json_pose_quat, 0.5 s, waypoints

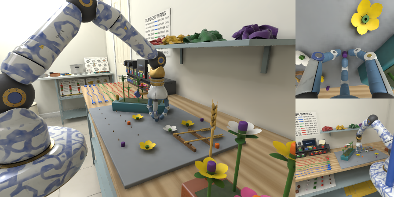R 544 97 28, -1 0 -100, 61 79 -1, 21, tips 0 -19 146, 16 9 146, -16 9 146. Base. Camera 222 -549 323, 38 88 -28, 92 -40 -3
{"arm": {"position": [0.544, 0.097, 0.028], "rotation": [0.004, -0.320, -0.947, 0.004], "gripper": 0.021, "thumb": [0.000, -0.019, 0.146], "index": [0.016, 0.009, 0.146], "middle": [-0.016, 0.009, 0.146]}, "base": [0.000, 0.000, 0.000]}

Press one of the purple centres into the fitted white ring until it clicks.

{"arm": {"gripper": 0.006, "thumb": [0.000, -0.010, 0.147], "index": [0.009, 0.005, 0.147], "middle": [-0.009, 0.005, 0.147]}}
